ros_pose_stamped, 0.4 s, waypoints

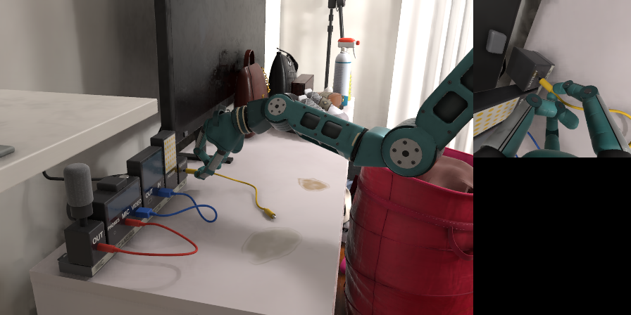R 499 -452 49, 47 -32 -82, -68 46 -57, 16, tips 0 28 103, 9 5 148, -9 5 148. Base. Camera 688 457 405, -28 -90 -33, -96 30 0
pose: {position: {x: 0.4988, y: -0.4519, z: 0.0486}, orientation: {x: -0.449, y: 0.843, z: -0.264, w: 0.137}}
gripper: {position: 0.0160}
thumb: {thumb_x: 0.0000, thumb_y: 0.0284, thumb_z: 0.1035}
index: {index_x: 0.0091, index_y: 0.0053, index_z: 0.1482}
middle: {middle_x: -0.0087, middle_y: 0.0050, middle_z: 0.1483}
base: {forward: 0.0000, left: 0.0000, turn_left: 0.000}

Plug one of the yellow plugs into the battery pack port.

pose: {position: {x: 0.5060, y: -0.4565, z: 0.0488}, orientation: {x: -0.449, y: 0.842, z: -0.265, w: 0.137}}
gripper: {position: 0.0011}
thumb: {thumb_x: 0.0000, thumb_y: 0.0283, thumb_z: 0.1036}
index: {index_x: -0.0021, index_y: -0.0013, index_z: 0.1410}
middle: {middle_x: 0.0025, middle_y: -0.0015, middle_z: 0.1411}
base: {forward: 0.0001, left: 0.0000, turn_left: 0.000}
